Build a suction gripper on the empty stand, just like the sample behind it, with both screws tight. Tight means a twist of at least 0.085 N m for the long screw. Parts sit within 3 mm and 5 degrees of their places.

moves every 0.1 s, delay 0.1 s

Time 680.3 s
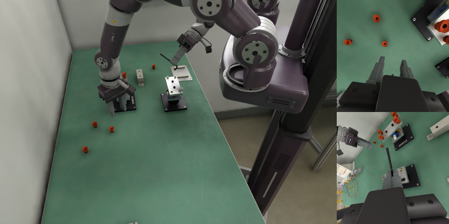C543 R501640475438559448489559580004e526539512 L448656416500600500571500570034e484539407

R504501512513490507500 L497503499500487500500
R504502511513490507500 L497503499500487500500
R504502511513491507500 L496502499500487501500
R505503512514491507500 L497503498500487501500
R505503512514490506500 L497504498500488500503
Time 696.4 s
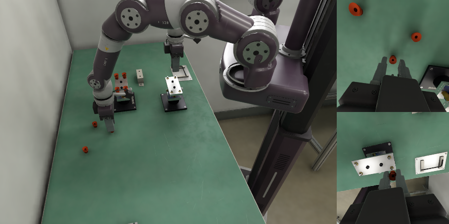C543 R504646472501600500485500599017e531524474 L439674414500600500486500599030e476558406

R502502500
L501499500
R502500500
hold
hold
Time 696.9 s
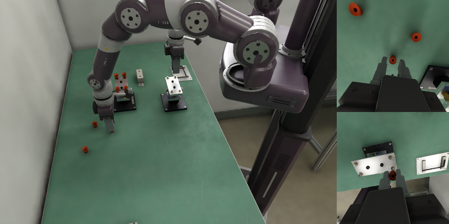C543 R504648472500600500485500599017e530525474 L439674414500600500486500599030e476558406

R501500501
R501501501
R502502501
R502502500
R502503500
R502504499
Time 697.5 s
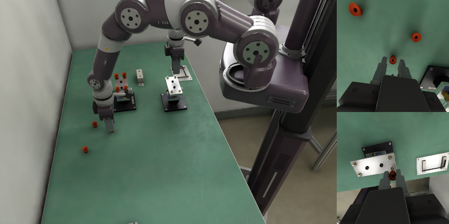C543 R505649472500600500485500599017e530526474 L439674414500600500486500599030e476558406

R502504500
R502503500
R501503500
R501503500
R501503500
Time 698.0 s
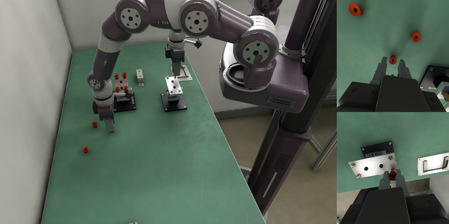C543 R505651471500600500485500599017e529528473 L439674414500600500486500599030e476558406

R501503500
R501502500
hold
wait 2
R502501501
R501501501
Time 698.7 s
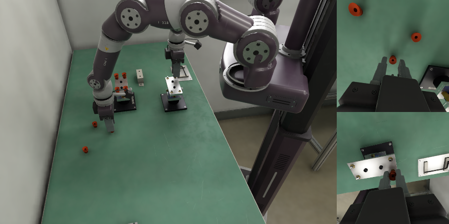C543 R505652471500600500485500599017e528529473 L439674414500600500486500599030e476558406

R501501501
hold
hold
R501500500
hold
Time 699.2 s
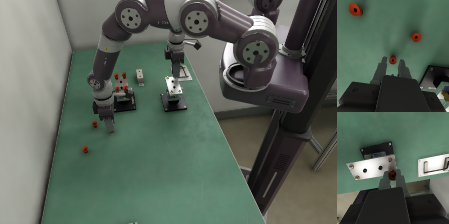C543 R505653472500600500485500599017e528529474 L439674414500600500486500599030e476558406

hold
hold
R502500501
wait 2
R501500500
R501501500
